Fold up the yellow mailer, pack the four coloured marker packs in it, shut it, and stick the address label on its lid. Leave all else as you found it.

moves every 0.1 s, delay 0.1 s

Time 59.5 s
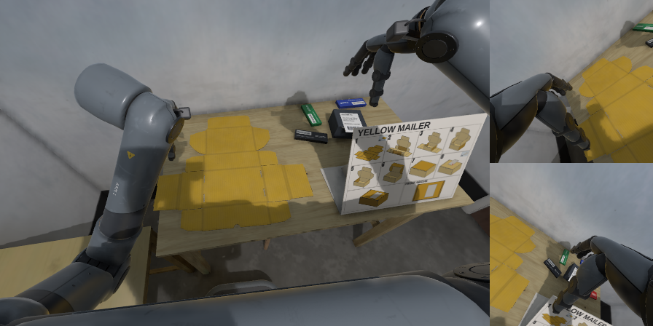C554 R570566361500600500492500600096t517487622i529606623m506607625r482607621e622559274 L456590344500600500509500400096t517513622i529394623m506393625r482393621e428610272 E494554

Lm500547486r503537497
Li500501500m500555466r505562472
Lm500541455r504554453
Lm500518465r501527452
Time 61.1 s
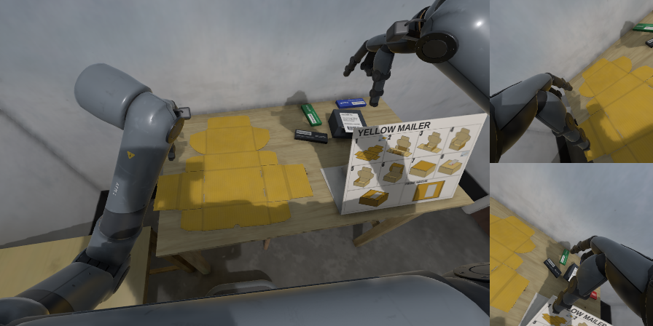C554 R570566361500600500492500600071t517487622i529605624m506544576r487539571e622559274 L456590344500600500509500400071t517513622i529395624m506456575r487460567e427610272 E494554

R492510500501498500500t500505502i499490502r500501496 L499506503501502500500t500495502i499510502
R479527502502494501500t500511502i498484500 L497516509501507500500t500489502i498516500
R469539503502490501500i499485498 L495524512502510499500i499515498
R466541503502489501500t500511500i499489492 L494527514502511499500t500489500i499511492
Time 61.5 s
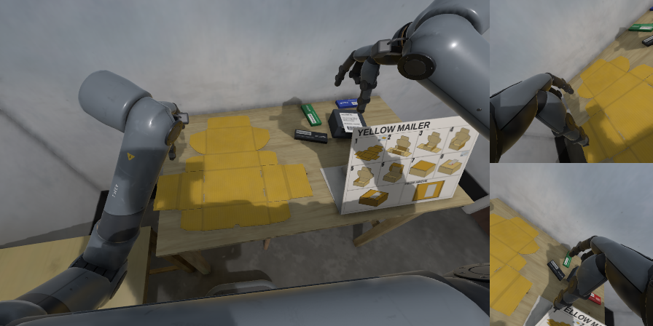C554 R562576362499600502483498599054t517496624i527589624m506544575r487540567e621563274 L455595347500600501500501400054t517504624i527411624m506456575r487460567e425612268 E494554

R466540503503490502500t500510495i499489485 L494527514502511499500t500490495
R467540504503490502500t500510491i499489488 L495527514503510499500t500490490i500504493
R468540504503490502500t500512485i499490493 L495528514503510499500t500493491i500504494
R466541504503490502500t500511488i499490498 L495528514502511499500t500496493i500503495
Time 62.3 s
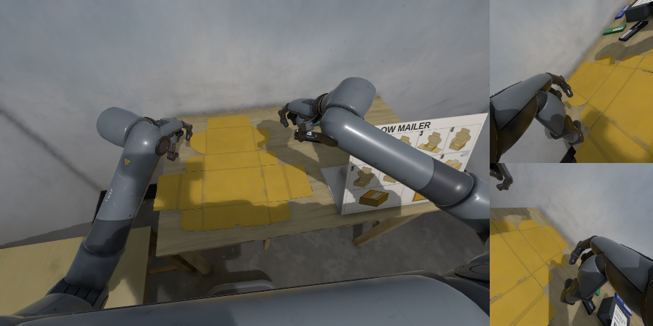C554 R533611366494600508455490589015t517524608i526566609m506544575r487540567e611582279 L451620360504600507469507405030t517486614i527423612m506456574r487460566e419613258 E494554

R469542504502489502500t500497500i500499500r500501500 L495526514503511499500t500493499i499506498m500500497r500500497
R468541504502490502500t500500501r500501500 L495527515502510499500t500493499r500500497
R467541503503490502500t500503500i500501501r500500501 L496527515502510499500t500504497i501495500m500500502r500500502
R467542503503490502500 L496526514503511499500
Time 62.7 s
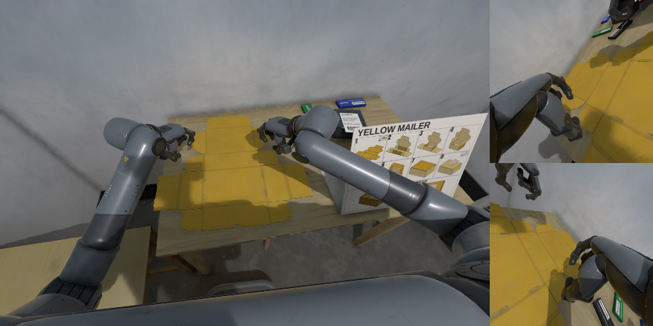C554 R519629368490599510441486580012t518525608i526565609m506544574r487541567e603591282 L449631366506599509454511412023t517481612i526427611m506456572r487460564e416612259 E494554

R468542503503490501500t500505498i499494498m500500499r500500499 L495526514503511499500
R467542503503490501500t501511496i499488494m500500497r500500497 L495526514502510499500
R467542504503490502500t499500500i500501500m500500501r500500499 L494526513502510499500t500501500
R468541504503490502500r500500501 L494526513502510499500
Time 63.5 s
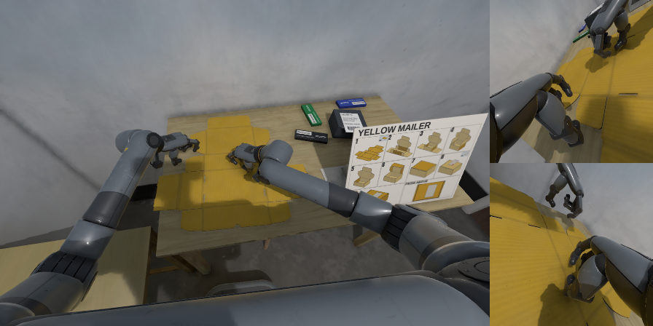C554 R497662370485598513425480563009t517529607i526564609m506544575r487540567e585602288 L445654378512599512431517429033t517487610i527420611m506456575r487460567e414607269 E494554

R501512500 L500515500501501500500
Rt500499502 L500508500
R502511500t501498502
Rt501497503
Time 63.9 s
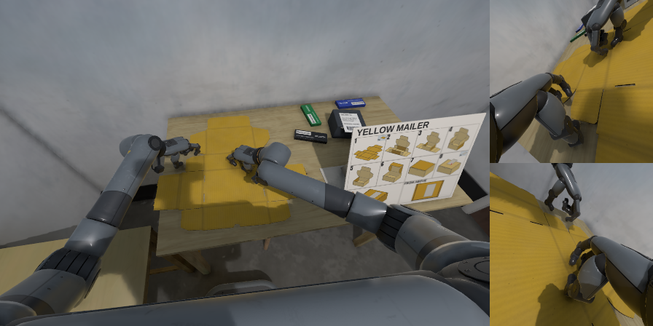C554 R496662371485598514425480563008t517530606i526564609m506544575r487540567e584602289 L444658378512598513430518430033t517487610i527420611m506456575r487460567e415607270 E494554

hold
R502511500500500501500t501497504
Rt501496504
L499502502
Rt501495504 L499502503
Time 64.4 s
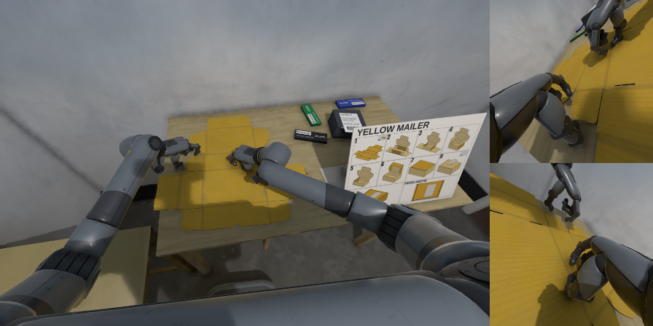C554 R496662371485598514425479563008t517530606i526564609m506544575r487540567e584602289 L444658378512598513431518430033t517487610i527420611m506456575r487460567e415607270 E494554

hold
hold
Rt501495504
Rt501494505 L500502501
L498505497499500500500
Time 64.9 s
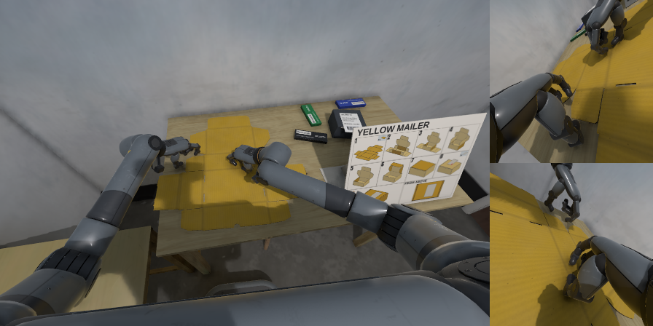C554 R496662371484598514425479562008t518529607i526564609m506544575r487540567e584602289 L444658378512598513431518430033t517487610i527420611m506456575r487460567e415607270 E494554

R501512499 L498508494
L501509496
Rt500493505 L504508500
L506505502
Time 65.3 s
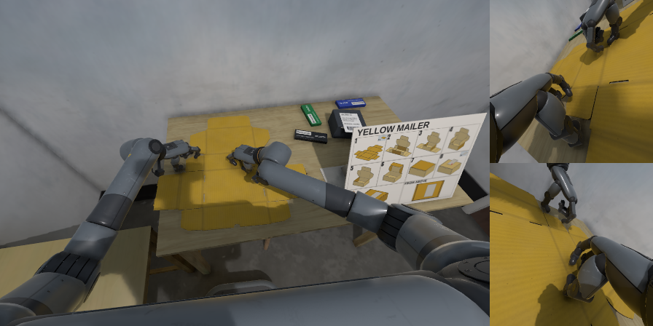C554 R496662372484598514425479562008t518529607i526564609m506544575r487540567e584602289 L445661376512598512431517430033t517487610i527420611m506456575r487460567e415608269 E494554

L506503502
L506502502
L506502502
Rt501493505 L504499502
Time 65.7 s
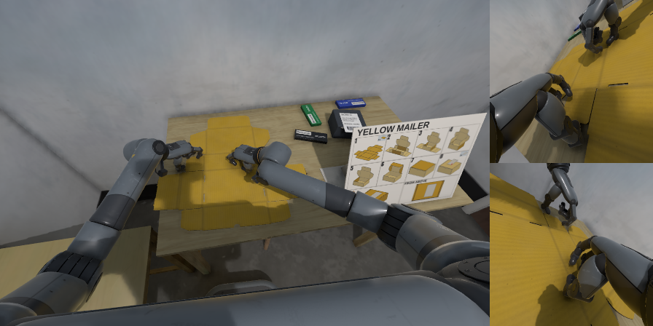C554 R496662372484598514425479562009t517529607i526564609m506544575r487540567e584602290 L447661377512599512431517430034t516488610i527420611m506456575r487460567e416608269 E494554

L504496502
Rt501492504 L503491502t502499500
L504487502
L506484502t503498500
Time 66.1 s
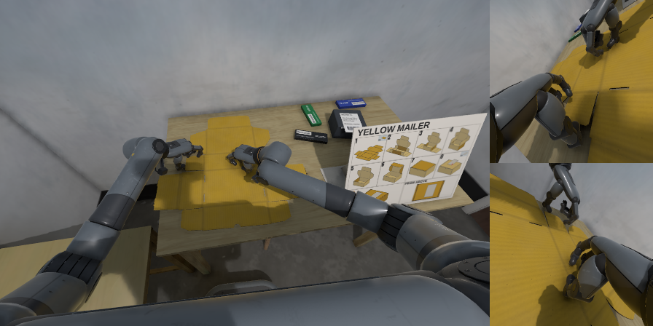C554 R496662372484598514425479562009t517528607i526564609m506544575r487540567e584602289 L447658376512599512430517430035t515489611i527420611m506456575r487460567e416608269 E494554

Rt501493505 L510482502
L515480503t504498499
L521479503t504497499
L527482504
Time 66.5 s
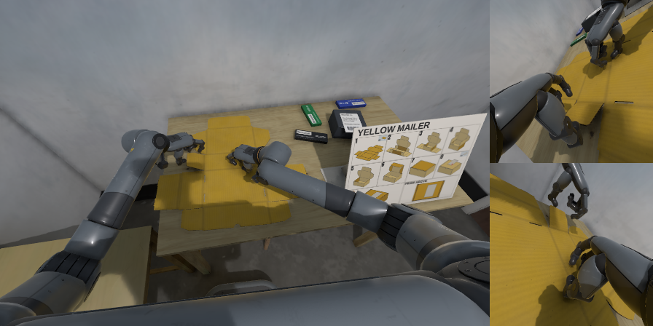C554 R496662372484598514425479562010t517528608i526564609m506544575r487540567e584602290 L452648377512599512430517430034t517488610i527420611m506456575r487460567e416608269 E494554

Rt501494504 L529487506e514503506
L530493506t502498500
Rt501493503 L527499505
Rt501493503 L522506504
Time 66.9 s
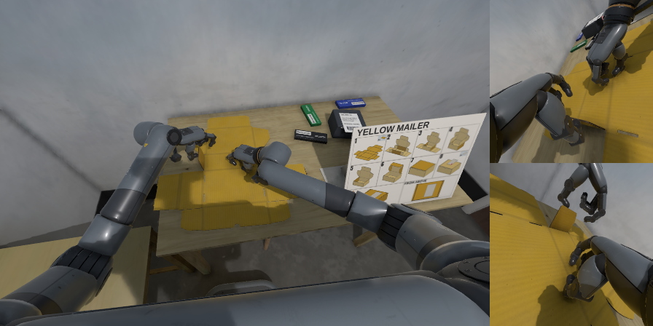C554 R496662372484598514425479562009t517529607i526564609m506544575r487540567e584602289 L464644378512599512430517430032t519486610i527420611m506456575r487460567e421609272 E494554

L519513504
Rt501494503 L517519503t499500500
L517521502
Rt501494503 L517520501t499501500
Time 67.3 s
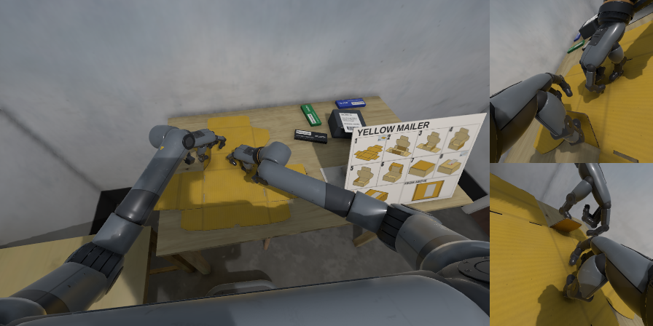C554 R496662372484598514425479562009t517528607i526564609m506544575r487540567e584602289 L471649379512599512430517430032t519486610i527420611m506456575r487460567e424610273 E494554

L516517502
Rt501494502 L512515502t500501501
L508512503t500501501
L503508502
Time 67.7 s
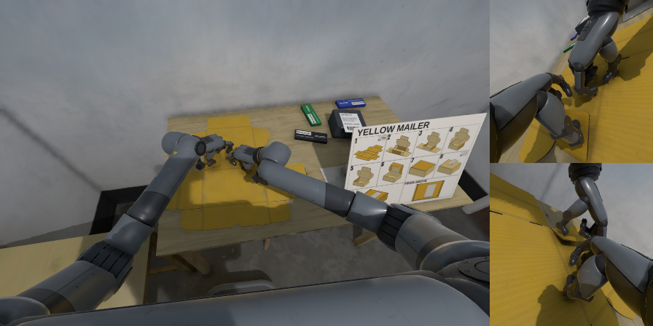C554 R496662371485598514425479562010t517528606i526564609m506544575r487540567e584602289 L477657379512599512431517430033t518488610i527420611m506456575r487460567e429611274 E494554

Rt502495502
Rt502495501
Rt502496501 L500501501t499500500
R503510498 L500497501
R503499493t502496501 L499478502
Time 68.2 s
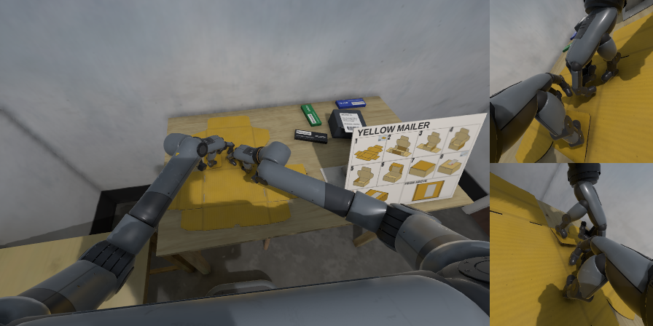C554 R496662371485598514425480562010t517527606i526564609m506544575r487540567e584602289 L477657379512599512431517430033t518488611i527420611m506456575r487460567e429611273 E494554

R504489487t502495501 L496459500
R503487477 L489461486
R503493467t499502501 L482477470
R502497462t498504501 L477495459
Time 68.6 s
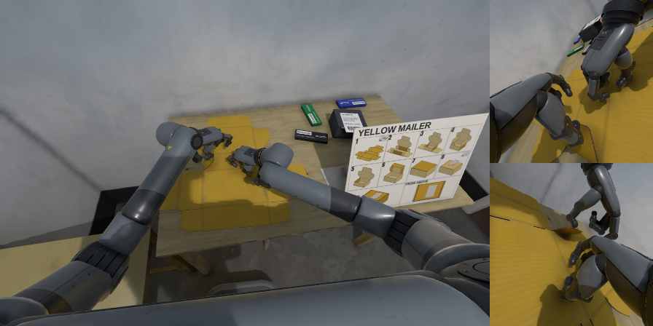C554 R497658363484598513425480563015t519523607i526564609m506544575r487540567e589603281 L474643374512599512431517430033t517488611i527420611m506456575r487460567e423611267 E494554

R502498463t498504500 L475506455
R501500464t499503500 L475512453e486507451
R501501465 L476513452499500500500
R502504470 L477512451
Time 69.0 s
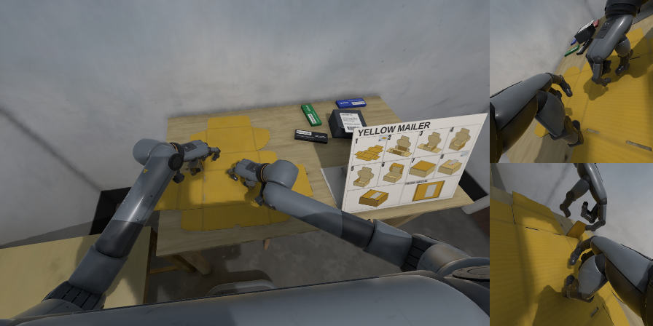C554 R498658347484598514425479563010t517527607i526564609m506544575r487540567e593606269 L464645356512598513431517430033t517488611i527420611m506456575r487460567e417614247 E494554

R502508478 L477511449
R502511489 L476511450
R501512497 L477513453
R501512500 L482520464
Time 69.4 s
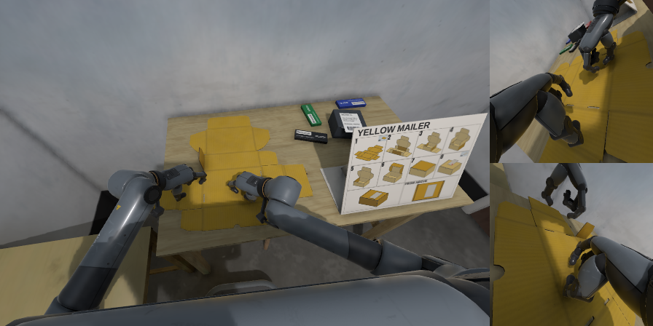C554 R499661340484598514425479563010t517528608i526564609m506544575r487540567e593607263 L453650335512598513431517430033t517488611i527420611m506456575r487460567e411611225 E494554

R501512500 L488525477e501495476
L494519490
hold
Rt501498502 L500502502
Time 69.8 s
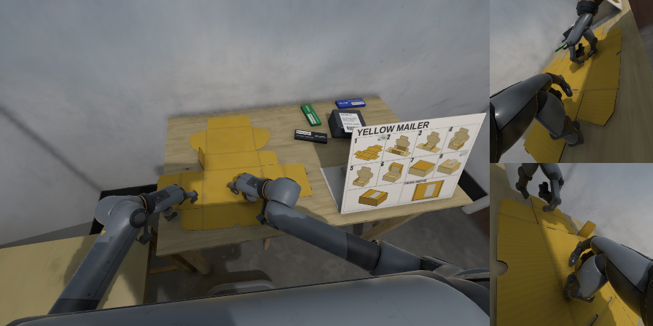C554 R498662340485598514425479563008t517529606i526564609m506544575r487540567e593608265 L449657326512598513431517430033t517488611i527420611m506456575r487460567e411609219 E494554

R501511501
Rt501498503 L500502501
L498506502
Rt500497504 L498511504
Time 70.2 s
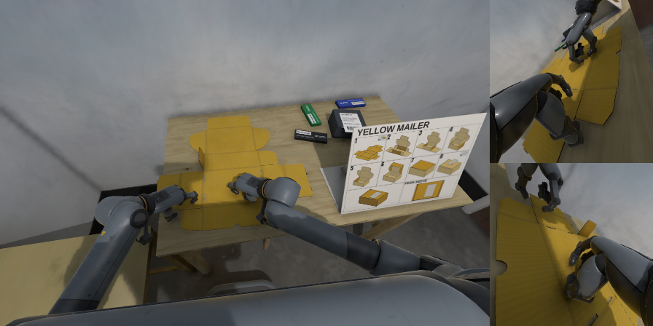C554 R498662340485598514425480563008t517529606i526564609m506544575r487540567e593608265 L449658326512599512431517430033t517488611i527420611m506456575r487460567e411609219 E494554

R500511500 L501511504
L504508503
Rt500497504 L505505502
Rt500496505 L506505501t501500500
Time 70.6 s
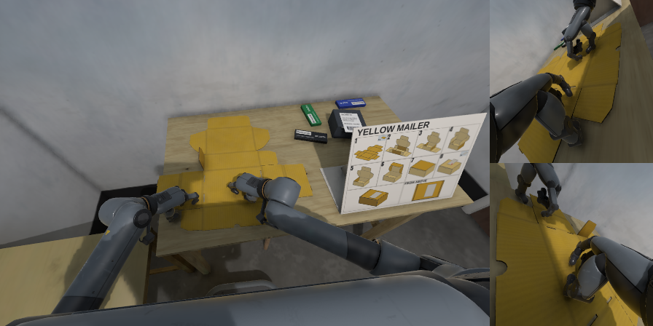C554 R498662340485598514425480563008t517529606i526564609m506544575r487540567e593608265 L449661327512599512431517430033t516487610i527420611m506456575r487460567e412610220 E494554

L506505501
L506504502
Rt500495505 L504501502
L503498501
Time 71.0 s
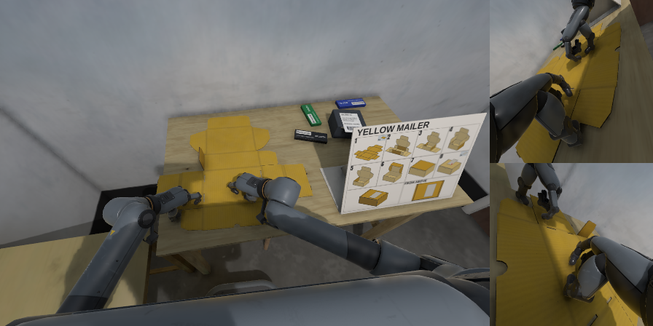C554 R499662340485598514425479563008t517529607i526564609m506544575r487540567e593607265 L451661327511599512430516430033t516488610i527420611m506456575r487460567e412611221 E494554

Rt501495505 L503493501t503500501
Rt501495505 L504487501
L506483502
L510481502t504499499
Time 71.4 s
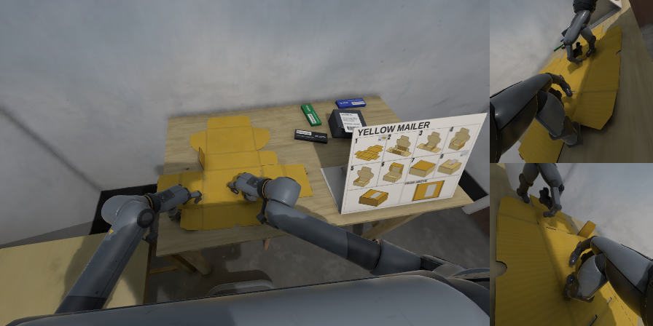C554 R499662340485598514425479563009t517529607i526564609m506544575r487540567e593607265 L452657327511599512430517430035t515489611i527420611m506456575r487460567e412610220 E494554

Rt501495505 L515479503t504498499
L520479504500500499500t505497499
Rt501495505 L527482504
L532487505t505496499e516509507
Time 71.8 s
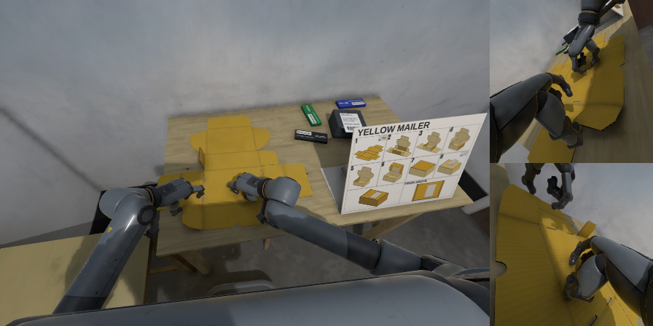C554 R499662341485598514425479563009t517528608i526564609m506544575r487540567e594607265 L456648328511599512430517430035t515490611i527420611m506456575r487460567e413611222 E494554

L532495505e518510507
Rt501494504 L529503505e516508506
L523510504t502500502e514506503
L518517503t500502502
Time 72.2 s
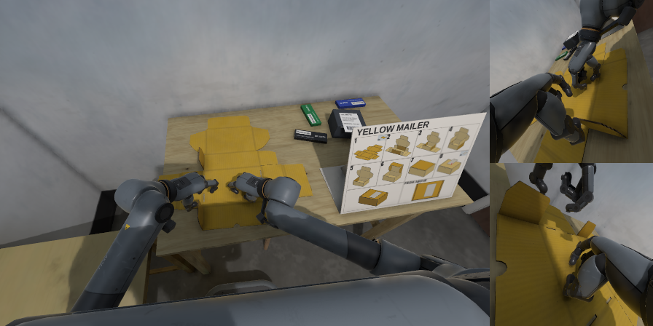C554 R498662341484598514425479563008t518529608i526564609m506544575r487540567e593607265 L469643329512599512430517430030t521484608i527420611m506456575r487460567e419615226 E494554

L516523502t498504503
Rt500493504 L516525502t497505502
L516521502t497503501
L515517502
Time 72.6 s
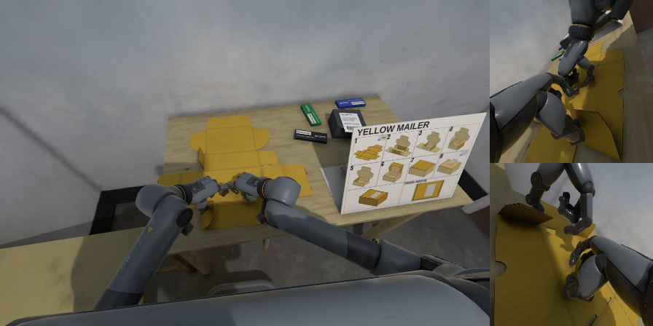C554 R498662340484598514425479563009t518529607i526564609m506544575r487540567e593607265 L477652329512599512430517430033t519487611i527420611m506456575r487460567e424616226 E494554

Rt500493504 L512513502t498501500
L508511502
L504507502
Rt500494503
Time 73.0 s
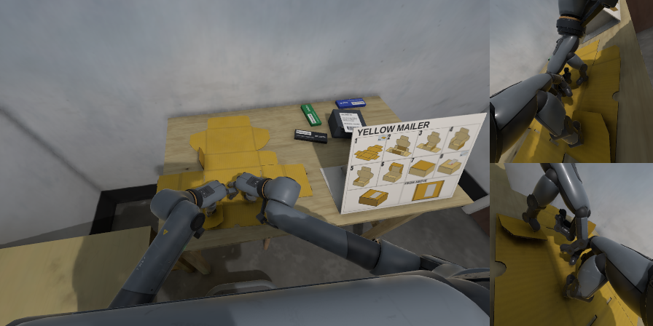C554 R498662340484598514425479563010t518528607i526564609m506544575r487540567e593607265 L481657329512599512430517430034t517489611i527420611m506456575r487460567e427617226 E494554

hold
Lt500499500
R501511499t500495502 L499497501
R501503499t500496502 L499480502
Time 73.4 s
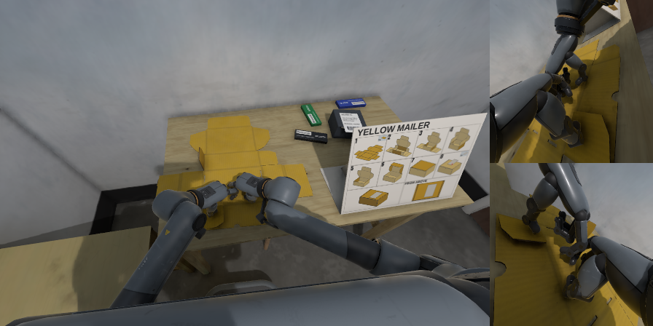C554 R498662340485598514425479563010t517528606i526564609m506544575r487540567e593607265 L482657329512598512430517430034t517488611i527420611m506456575r487460567e427617226 E494554

R501495500 L496462503
R500491507t500497501 L487456505e493499507
R499491514t500502500 L475463506e489497508
R499494519t500504499 L463481510e482495508
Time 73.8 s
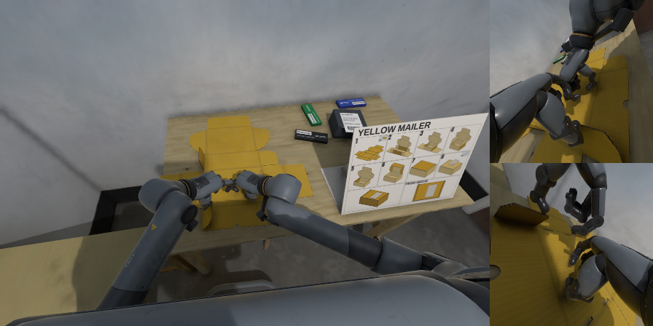C554 R498659343484598513425479563013t517524608i526564609m506544575r487540567e593606267 L476641330512598513430517430033t517488611i527420611m506456575r487460567e423617228 E494554

R498498521 L455496514499500500500e478494509
R498500521 L452506516e479493508
R499502517 L453511516e481493507
R499505509 L453513516500500501500e482493508
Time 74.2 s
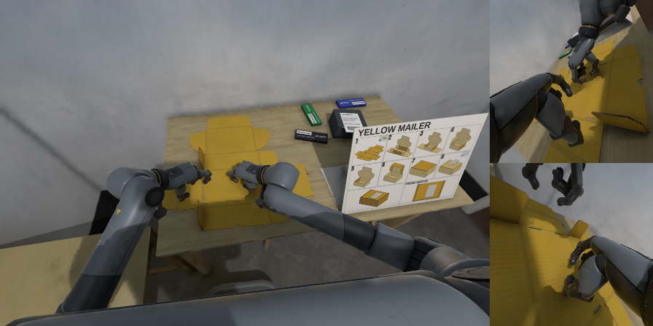C554 R498658351484598513425479563010t517528607i526564609m506544575r487540567e592605273 L456642337512599512430517430033t517488611i527420611m506456575r487460567e415614231 E494554

R499508503 L453513515e483493509
R499509500 L454513515e485492510
R499508500 L454513515e486493512
R500507500 L455515515
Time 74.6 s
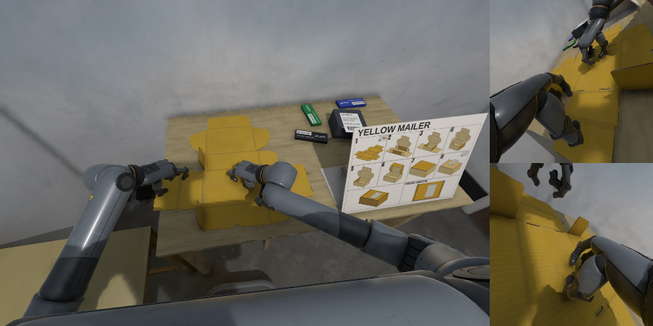C554 R497662352484598514425479563010t517528607i526564609m506544575r487540567e590606274 L436648344511599511430516430033t517488611i527420611m506456575r487460567e408611236 E494554

R501508500 L457517515499500501500
R501510500 L468522512
R501512500 L481526508
L492519504
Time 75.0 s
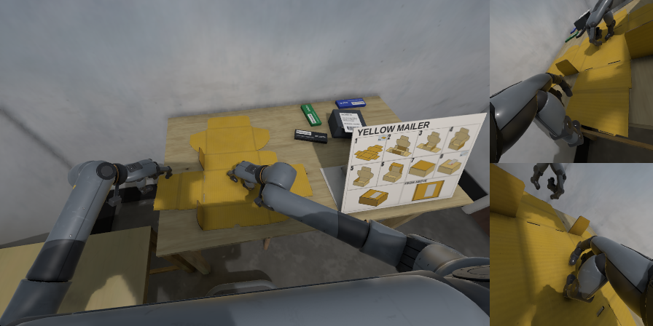C554 R497662353484598514425479563009t517528606i526564609m506544575r487540567e590606274 L422656349511599511430515430033t517488611i527420611m506456575r487460567e405609242 E494554

R501512501t500500502
L500501502
Rt500499503 L500501502
L500502502
L501506503500499500500
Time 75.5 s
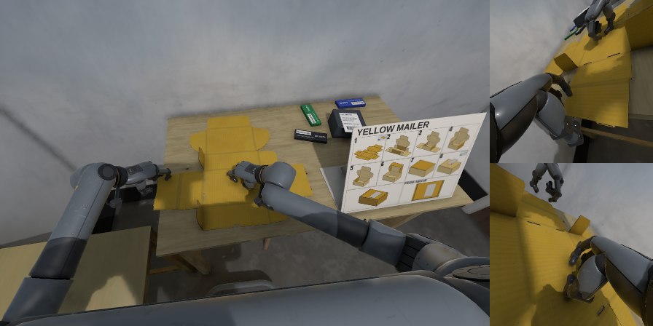C554 R497662353485598514425480563009t517529606i526564609m506544575r487540567e590606275 L421658350511599511430515430033t517488611i527420611m506456575r487460567e405609243 E494554

Rt500498504 L502510505
L503511505
L504509504
Rt499498504 L506505503
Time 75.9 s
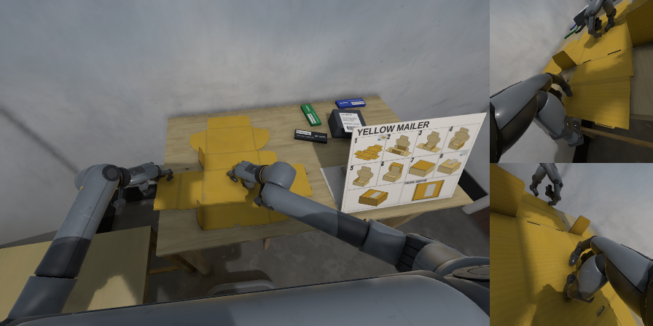C554 R497662353485598514425480563009t518529606i526564609m506544575r487540567e590606275 L423661351511599511431515430033t517488611i527420611m506456575r487460567e406610244 E494554

Rt499498505 L507503502
L508502502
Rt499497505 L508501503
L507500503t503499499
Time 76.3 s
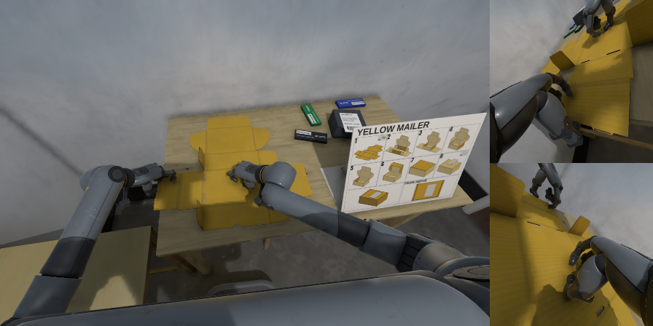C554 R497662353485598514425479563009t517529607i526564609m506544575r487540567e590606275 L425662351510599511431515430034t515489611i527420611m506456575r487460567e407610244 E494554

R501513501 L506498503
L505495502t505498499
L505493503t505497499
Rt500497504 L505492503t505497499
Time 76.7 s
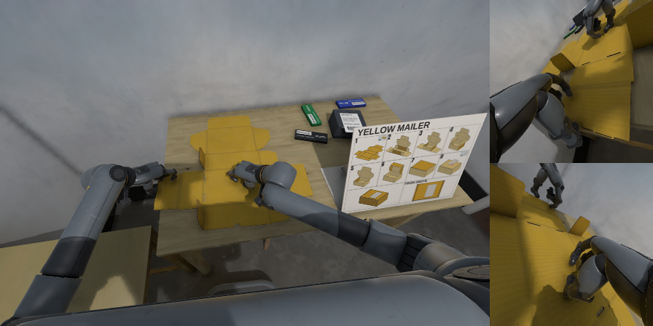C554 R498662353485598514425479563009t517528607i526564609m506544575r487540567e590606275 L426660351510599511430515430035t515489610i527420611m506456575r487460567e407610244 E494554

L506490502t506497499
L508488502t506496499
Rt501497504 L509487502500501499500
L512485501500506499500
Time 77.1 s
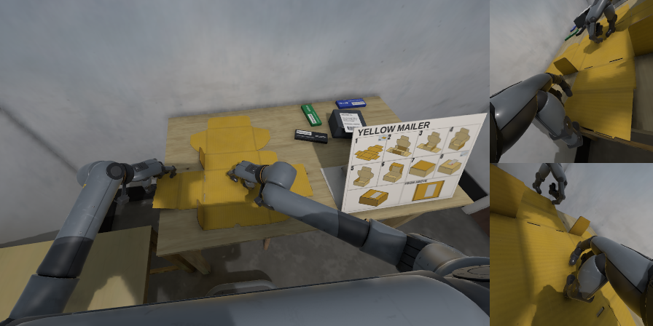C554 R498662353485598514425479563009t517528607i526564609m506544575r487540567e590606275 L427655351510599511430515430035t515489611i527420611m506456575r487460567e406609244 E494554

L514484500499511499500t506496498
L519482499499514499500t506496498
Rt500497503 L522480499499515499500t506496499
L525481500499515499500
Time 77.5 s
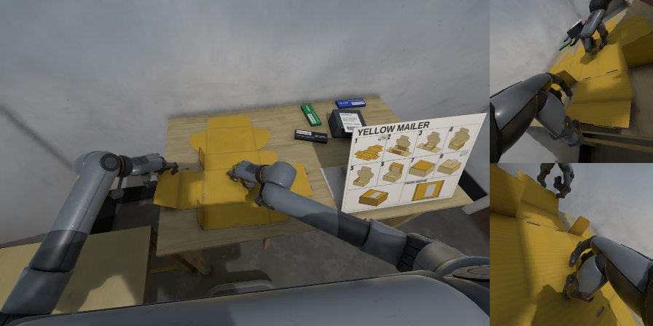C554 R498662353485598514425479563009t518529607i526564609m506544575r487540567e590606275 L431647351511599510421515441032t517487609i527420611m506456575r487460567e403607247 E494554

L526483500499515499500t504499500
L525487500499515499500e502498517
L521492501499515500500t501499501e503498517
L510503500499512502500t499499501
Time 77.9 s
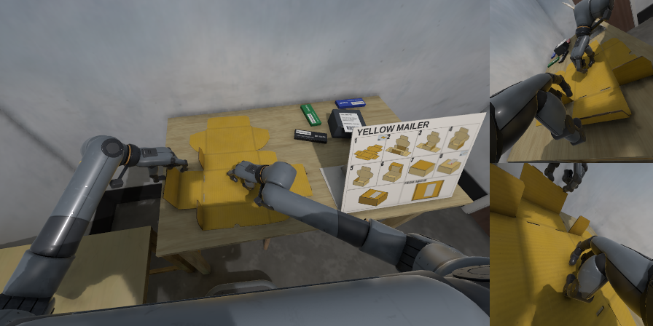C554 R497662353484598514425479563009t518529607i526564609m506544575r487540567e590606275 L442639350514599506408515463032t521486609i527420611m506456575r487460567e402605256 E494554

L498514499498510504500t498500501
Rt499496504 L493519498498509505500
L492519498498508504500t498500501
L495513500498505503500
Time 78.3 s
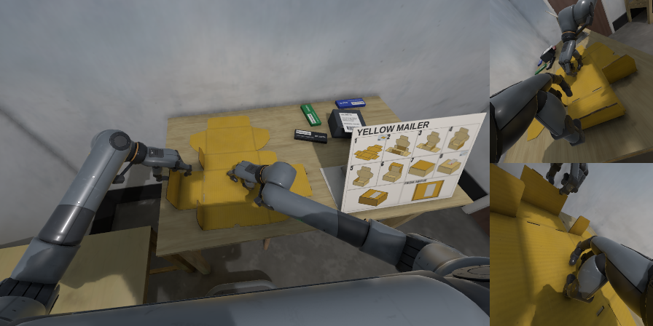C554 R497662353484598514425479563009t518529607i526564609m506544575r487540567e590606275 L442643348509600503403510476033t519487610i527420611m506456575r487460567e402604258 E494554

L499505502499502501500
Lt499499500
Rt499496504 L500501502
Lt499499500
hold
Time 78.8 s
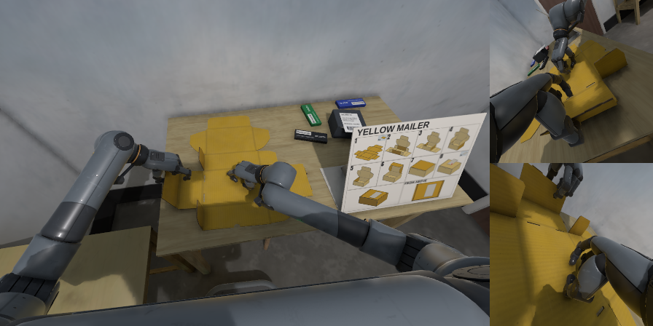C554 R497662353484598514425479563009t517529607i526564609m506544575r487540567e590606275 L441646348507600501402507480033t518488611i527420611m506456575r487460567e401604260 E494554

L500502503
L501502503
Rt499495504 Lt499499499
hold
hold
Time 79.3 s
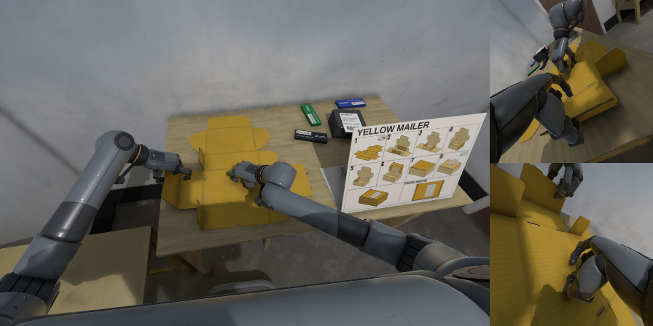C554 R497662353484598514425479563009t517528607i526564609m506544575r487540567e590606275 L441646348507600501402507480033t517488610i527420611m506456575r487460567e402604260 E494554

Lt500499500i500502498
Lt501500500i500505498
hold
Rt500496504 Li499504499
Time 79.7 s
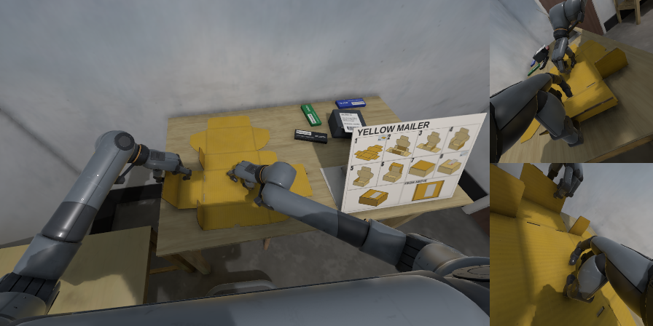C554 R497662353484598514425479563009t517528607i526564609m506544575r487540567e590606275 L441646348507600501402507480031t517487610i527424609m506456575r487460567e402604260 E494554

Li500505499
Li500505500
Li500505500
Li500505500
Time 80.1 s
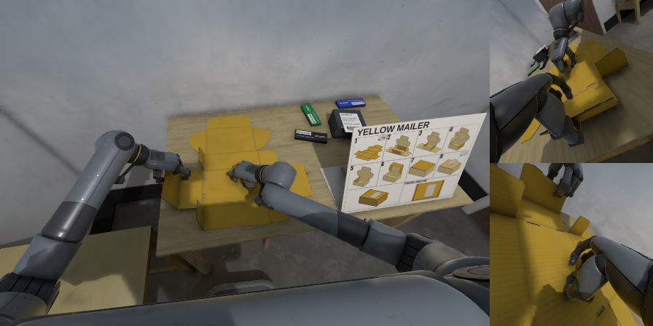C554 R497662353484598514425479563009t517528607i526564609m506544575r487540567e590606275 L441646348507600501402507480028t517488610i526430609m506456575r487460567e402604260 E494554

Li500505500
Li500505500
Rt499496503 Li500505500
Li500505500
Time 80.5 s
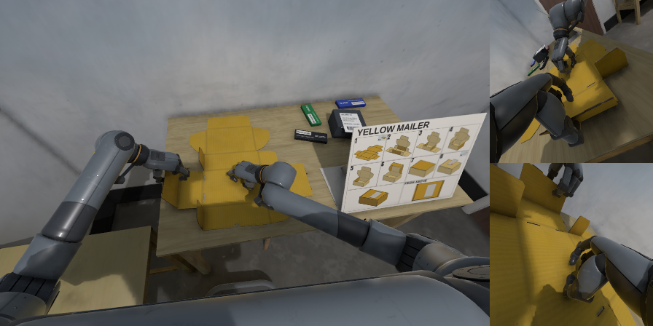C554 R497662353484598514425479563009t517528607i526564609m506544575r487540567e590606275 L441646348507600501402507480025t517488610i525436609m506456575r487460567e402604260 E494554

Li500505500
Li500505500
Li500505500
Rt500497503 Li500505500
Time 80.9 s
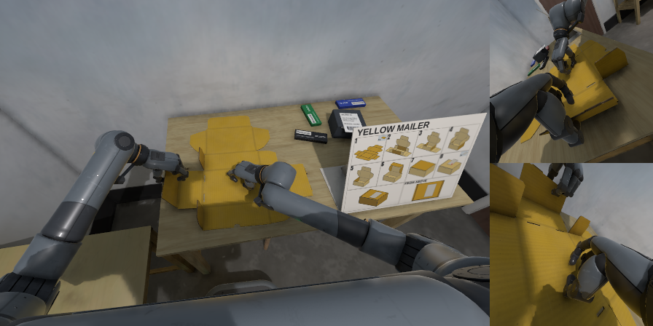C554 R497662353485598514425479563009t517528606i526564609m506544575r487540567e590606275 L441646348507600501402507480022t517488610i525442609m506456575r487460567e402604260 E494554

Li500505500
Li500505500
Lt500498500i500501499
Lt500490499i499505496m500500498r500500498
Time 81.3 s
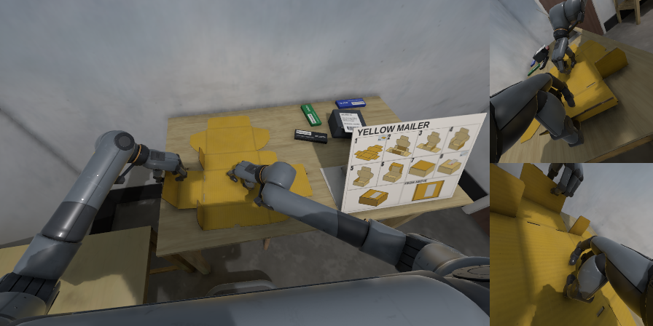C554 R497662353485598514425480563009t517528606i526564609m506544575r487540567e590606275 L441646348507600501402507480020t517488610i524448609m506456575r487460567e402604260 E494554

Lt501482496i499511491m500500497r500500497
Lt502476493i499516487m500500497r500500497
Li499511492m500500497r500500497
Lt502479490i499511495m500500497r500500497
